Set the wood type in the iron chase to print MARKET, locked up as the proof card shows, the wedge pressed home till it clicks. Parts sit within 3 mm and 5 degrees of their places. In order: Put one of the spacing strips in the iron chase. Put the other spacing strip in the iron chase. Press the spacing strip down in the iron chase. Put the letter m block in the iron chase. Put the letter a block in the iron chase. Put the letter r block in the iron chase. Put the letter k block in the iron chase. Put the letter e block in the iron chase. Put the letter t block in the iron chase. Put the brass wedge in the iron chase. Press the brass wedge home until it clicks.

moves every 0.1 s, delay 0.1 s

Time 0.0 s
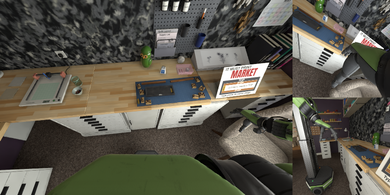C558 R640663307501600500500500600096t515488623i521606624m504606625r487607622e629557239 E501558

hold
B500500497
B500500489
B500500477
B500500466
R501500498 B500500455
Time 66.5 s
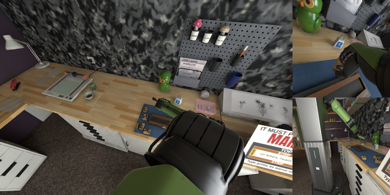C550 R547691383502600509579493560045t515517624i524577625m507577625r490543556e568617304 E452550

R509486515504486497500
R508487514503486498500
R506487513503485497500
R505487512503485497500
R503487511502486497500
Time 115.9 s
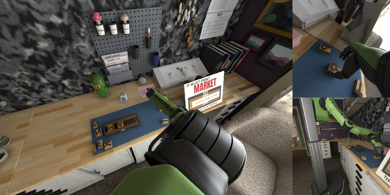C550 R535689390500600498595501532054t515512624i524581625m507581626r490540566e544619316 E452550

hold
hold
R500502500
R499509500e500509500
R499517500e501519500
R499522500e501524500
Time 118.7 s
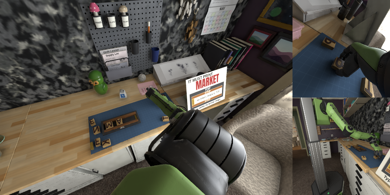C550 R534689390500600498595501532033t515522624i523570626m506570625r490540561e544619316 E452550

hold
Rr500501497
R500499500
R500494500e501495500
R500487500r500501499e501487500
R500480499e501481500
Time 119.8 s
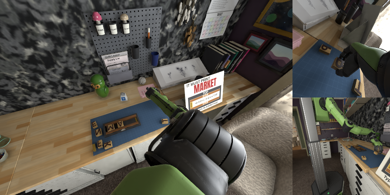C550 R534687390500600499595500532033t515522625i524570625m506570626r490543556e545618316 E452550

R500477500e500478500
R500477500e500478500
R500477500e501478500
R500478499e501478500
R500478499e500478500
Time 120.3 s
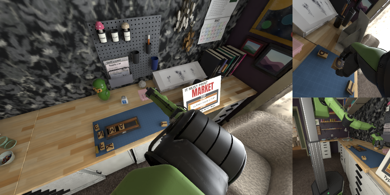C550 R534687390500600499595500532033t515522625i524570625m506570626r490543556e545618316 E452550

R500482499e499478500
R500488500e499484500
Re499493500
hold
hold
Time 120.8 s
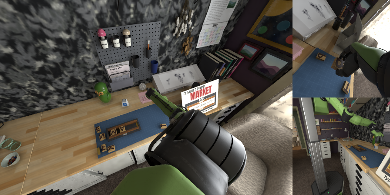C550 R534689390500600498595501532033t515522625i524570625m506570626r490543556e544620316 E452550

hold
hold
hold
B500500505
B500500514
B500500525
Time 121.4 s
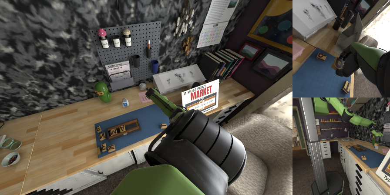C550 R534689390500600498595501532033t515522625i524570625m506570626r490543556e544619316 E452550

B500500534
R498499500 B500500543
R498499500500499500500 B500500551
B500500558
B500500565
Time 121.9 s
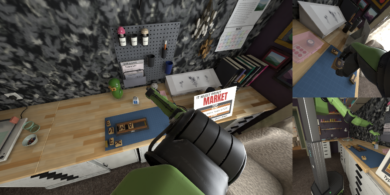C550 R534689390500600498594501533033t515522625i524570625m506570626r490543556e544619315 E452550

B500500571
B500500576
B500500579
B500500581
B500500582
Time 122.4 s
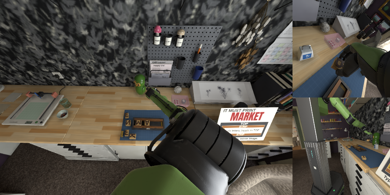C550 R534688390500600498594501533033t515522625i524570625m506570626r490543556e544619315 E452550

B500500583
B500500582
B500500580
B500500576
B500500571
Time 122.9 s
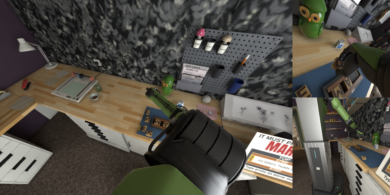C550 R534688390500600498594501533033t515522625i524570625m506570626r490543556e545619315 E452550

B500500565
B500500559
B500500552
B500500544
B500500535
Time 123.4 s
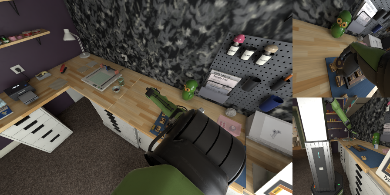C550 R534688390500600498594501533033t515522625i524570625m506570626r490543556e545619315 E452550

B500500525
R501500500 B500500516
hold
R501500500
hold
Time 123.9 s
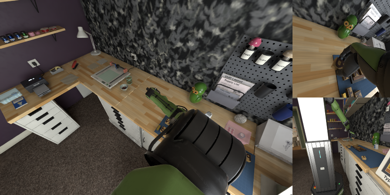C550 R534688390500600498594501533033t515522625i524570625m506570626r490543556e545619316 E452550

hold
hold
hold
R505503500501496500500
R511506500501492499500
R517509499502488499500
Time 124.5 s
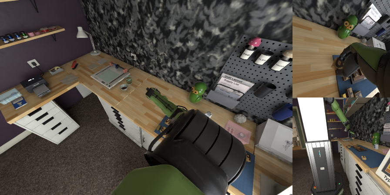C550 R536689390500600499593500536033t515522625i524570625m506570626r490543556e547620314 E452550

R519511497502485499500
R520512496502483498500t500515496i498492498m501493497
R519511496502482498500
R518510495501482498500
R517510494501482498500
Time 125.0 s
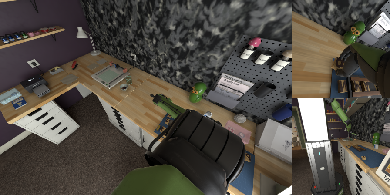C550 R545695388503600503579496562033t514522624i523570625m507570625r490543556e560619308 E452550

R516510493501482499500
R514509491500482499500
R513508489500483499500
R512508487499483499500
R511507487499482499500t502515497m500493498
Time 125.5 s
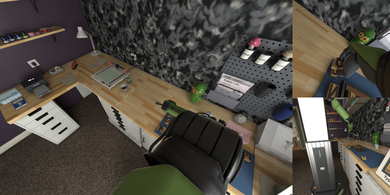C550 R552700383505600504554494584033t514522624i523570625m507570625r490543556e573615302 E452550

R510507488499482499500
R509507486498482499500
R509507484498483499500
R510506483498483499500
R511505482498482500500
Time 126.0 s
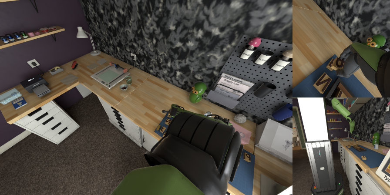C550 R557704375506600503524496597033t514522624i523570625m507570625r490543556e582609297 E452550

R511505480498482500500
R511505479497483500500
R512505479497483500500
R514505478497482500500
R515504477497482500500
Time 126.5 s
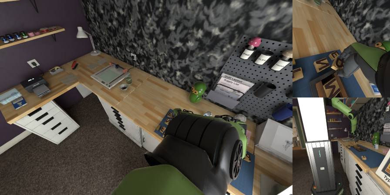C550 R563707364506600500491500600033t514522624i523570625m507570625r490543556e589603294 E452550

R515503476498483500500
R516502476498483501500t503516497m499493499
R518501476498483501500
R520500475498482501500
R521499474498483501500
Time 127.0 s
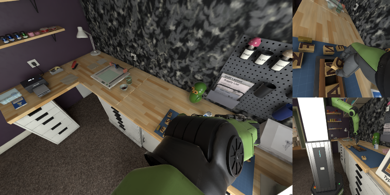C550 R572708349505600498456504590033t516522624i523570625m507570626r490543556e595597290 E452550

R522497475499483501500
R522495477500484501500
R524494478500484501500
R525492477500485501500
R527490477500485502500t500515497
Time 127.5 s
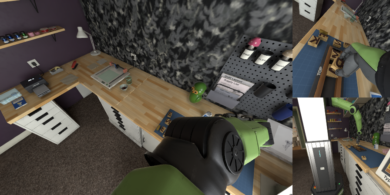C550 R584706337504600499434504575033t516522624i523570625m507570626r490543556e598593288 E452550

R527488478501486502500
R522489482501489502500
R515491487501492501500
R507495493
R502498498500499500500
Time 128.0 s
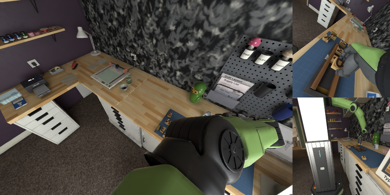C550 R595701327501600501420500559033t515522624i523570625m507570626r490543556e600590286 E452550

hold
hold
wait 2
R500502500
R500508500e500508500
R500517500e500517500
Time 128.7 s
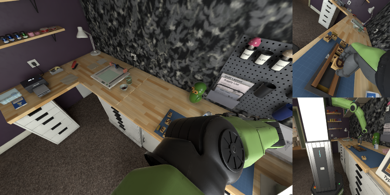C550 R595701327501600501420500559033t515522624i523570625m507570626r490543556e600590286 E452550

R500524500i500493499e500524500
R500526501e499525499
R500523500e500523500
R500517500e501517502
R500508500e501508501
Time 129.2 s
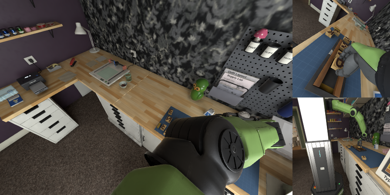C550 R595701327501600501419500559033t515522624i524570626m507570626r490543556e600589286 E452550

hold
hold
hold
hold
R500501500
R499501500500501500500
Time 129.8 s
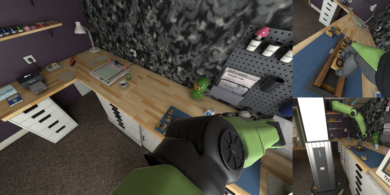C550 R595701327501600501420500559033t515522624i524570626m507570626r490543556e600590286 E452550

R499501500
hold
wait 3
R500501500m499492497
R500502500e501502501
R500503499e501503501
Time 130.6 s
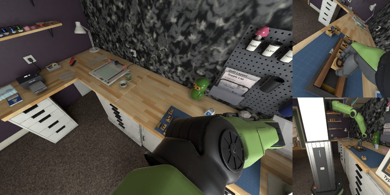C550 R595702327501600501420500560033t515522624i524570626m506570626r490543556e600590286 E452550

R500504500e501503501
R500504500e500503500
R500504500e500504500
R500504500e500504500
R500504500e500504500
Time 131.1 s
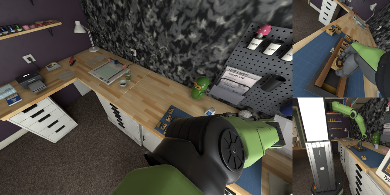C550 R595701327501600501420500560033t515522624i523570626m506570626r490543556e600590286 E452550

R500504500e500504500
R500504500e500504500
R500504500e500504500
R499503500e500503500
R499503500e500502500
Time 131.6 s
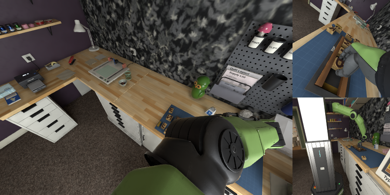C550 R595701327501600501420500560033t515521624i523570626m506569626r490543556e600590286 E452550

hold
hold
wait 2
R499500501
R497500502
R495500504
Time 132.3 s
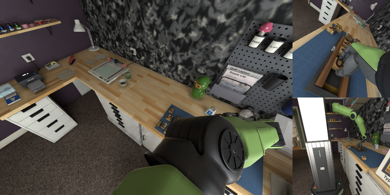C550 R595702328501600501420500560033t515521624i523570626m506570626r490543556e600590286 E452550

R495500504
R496500503
R496500503
R496499503
R495499503
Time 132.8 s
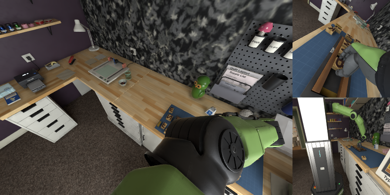C550 R593701329501600501420500560033t515521624i523570626m506570626r490543556e600590287 E452550

R495500503
R495500503
R495500503
R496500503
R496500503
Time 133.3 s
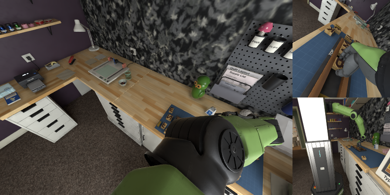C550 R590701331501600501420500560033t515521624i523570626m506570626r490543556e600590288 E452550

R496500503501500501500
R496500504
R496499503
R495499503
R496500503
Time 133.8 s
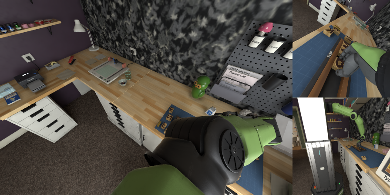C550 R588701333500600502420499560033t515521624i523570626m506569626r490543556e600590289 E452550

R496500503
R496499503
R497500502
hold
R500500500
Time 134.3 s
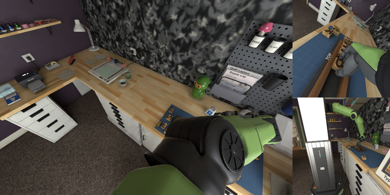C550 R586701334500600502420499560033t515521624i523569626m506569625r490543556e599590289 E452550

hold
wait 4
R499500500500500500500t500515497m500494498
R500500499t500507499i500497499m500497499
Rt500499500i500501500m500501500
R500500499t500498500i500502500m500502500
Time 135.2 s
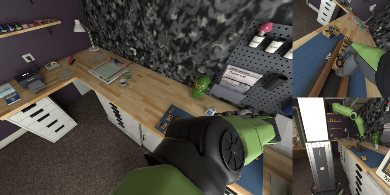C550 R587701334500600502420499560035t515520625i524570625m506570625r490543556e599590289 E452550

R501500498t500498500i500503500m500503500
Rt500497500i500504500m500504500
R501500499m500504500
Rt500499500
Rm500503500
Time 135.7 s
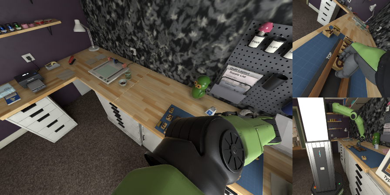C550 R587701333500600502420499560042t515517625i524575626m506573625r490543556e599590289 E452550

Rm500503500
hold
Rm500504501
R500499499
R501499499
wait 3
R500497499m500501500
R500491499e500490500
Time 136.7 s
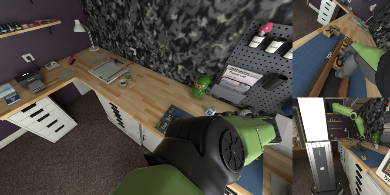C550 R588702333500600502420499560044t515517625i524575626m506577626r490543556e599591289 E452550

R500482500m500499500e500482500
R500476500m500498500e501477501
R500475499t500501500i500501500m500499500r500498504e501475501
R499479499r500497506e500479500
R499486499r500498508e500486500
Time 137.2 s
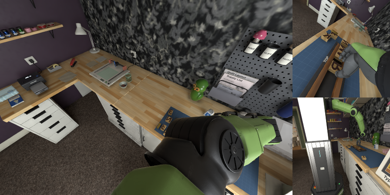C550 R588701333500600502420499560043t515518625i524575626m506575626r490540561e600591289 E452550

hold
Rr500500504
hold
hold
R497500502499502499500t500498500i500502500m500502500
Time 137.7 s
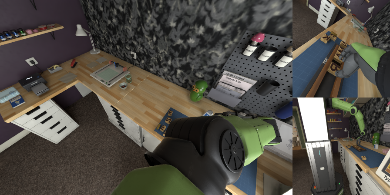C550 R587702333500600502420499560043t515518625i524576626m506575626r490540566e599590289 E452550

R493501503497504498500t500494500i500506500m500507500
R487501505496507497500
R483501506495510496500
R481501506495512496500
R481500504495512496500
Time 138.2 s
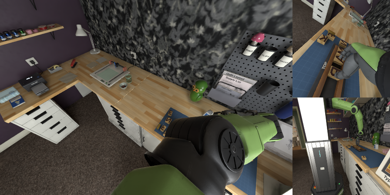C550 R581702335505600494430508571055t515512625i524581626m506582626r490540566e600587291 E452550

R481498503496512496500
R480497502497512496500
R481497502497512497500
R482496501498513497500
R482495500498513497500
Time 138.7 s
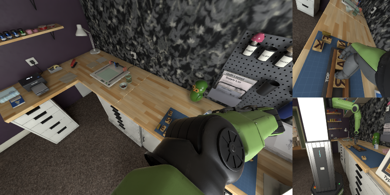C550 R571701337510599487449516584055t515512625i524581626m506582626r490540566e600584294 E452550

R481494499499513497500
R481493499500514497500
R481492499500515498500
R482491498501515498500
R482490498501515498500
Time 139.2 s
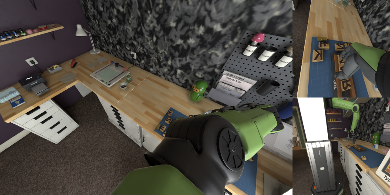C550 R561697337510598484474518595055t515512625i524581626m506582626r490540566e600584296 E452550

R483489497502515499500
R484488497502515499500
R484486498503516499500
R484485498503516500500
R486485497503517500500
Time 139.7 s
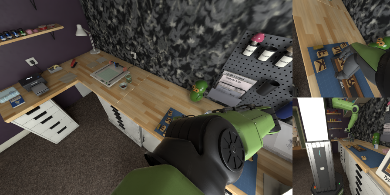C550 R552690337507599486503514599055t515512625i524581626m506582626r490540566e599586296 E452550

R487485496504517500500
R487484497504517500500
R488483496504517500500
R489482496504516500500
R489482496504517501500
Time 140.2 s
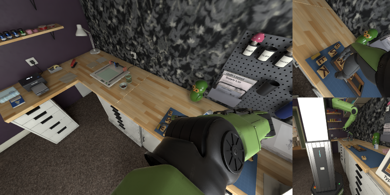C550 R546681336504600492534506594055t515512625i524581626m506582626r490540566e598590293 E452550

R490482496505517501500
R492482495504516501500
R493485495504513500500
R495488496503510500500
R497494498
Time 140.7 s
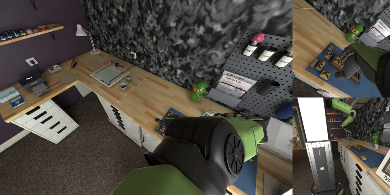C550 R542673335501600499557501582055t515512625i524581626m506582626r490540566e595596291 E452550

R499498499
R499500500500500500500
hold
R500501500
R500504500e500504500
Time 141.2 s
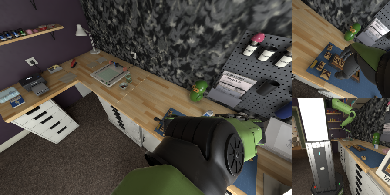C550 R542672335501600499558500581055t515512625i524581626m506582626r490540566e595596291 E452550

R500510500e500510500
R500517500e500517500
R500523500e499523499
R499528499e499527497
R499527499e499526497
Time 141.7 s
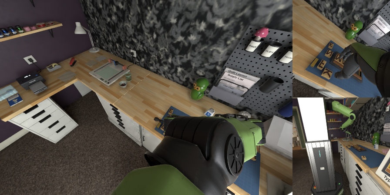C550 R542673335500600498558501581055t515512625i524581626m506582626r490540566e595597290 E452550

R500524499e499524499
R500522499e500522500
R500522499e500523500
R499524500e499524499
R499523500e499524499
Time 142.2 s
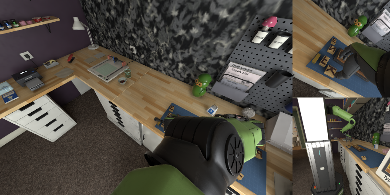C550 R542673335500600498558501581055t515512625i524581626m506582626r490540566e595597290 E452550

R500523499e500523500
R500521499e500522500
R500518499e501520502
R499511500e501513502
hold
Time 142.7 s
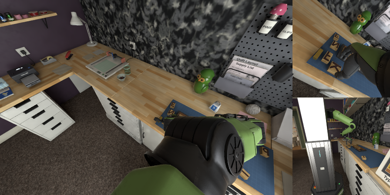C550 R542672334501600499558500581055t515512625i524581626m506582626r490540566e595596291 E452550

hold
hold
hold
hold
R500504500e500504500
R500511500e500512500
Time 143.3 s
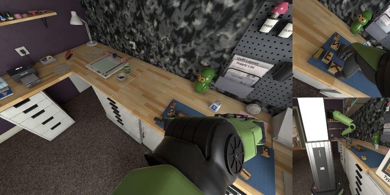C550 R542672335501600499558500581055t515512625i524581626m506582626r490540566e595596291 E452550

R500519500e500519499
R500523499e500523499
R500522499e500522500
R500515499e500516501
R499506500
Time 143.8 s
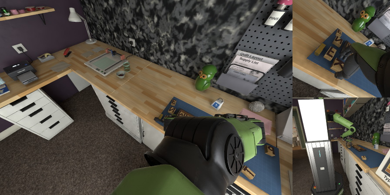C550 R542672334501600499558500581055t515512625i524581626m506582626r490540566e595597291 E452550

hold
R500500500
hold
hold
Rt500507500i500495500m500495500
hold
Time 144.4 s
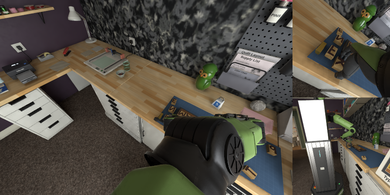C550 R542672335501600499558500581055t515512625i524581626m506582626r490540566e595596291 E452550

Ri500495500m500495500
Rt500505500i500495500m500494500
Ri500494500m500494500
Rt500504500i500494500m500494500
Rt501500500i500499500m500497500
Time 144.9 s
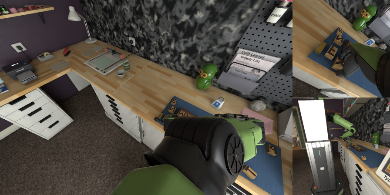C550 R542672335501600499558500581038t515520625i524573626m506573626r490540566e595596291 E452550

Rt501506499i500498499m500498499
Rt501512498i499495499m500496498r500500497
Rt501516496i499493498m500494497
Rt501515497r500500497
Rt501515497i499492499m500492498r500500497
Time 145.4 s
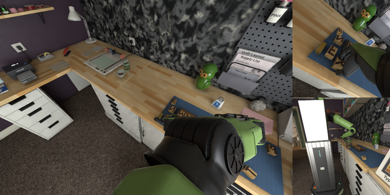C550 R542672335501600499558500581035t515522624i523572625m506572625r490540563e595596291 E452550

hold
Rr500500497
hold
R500499500r500501497
R500496500
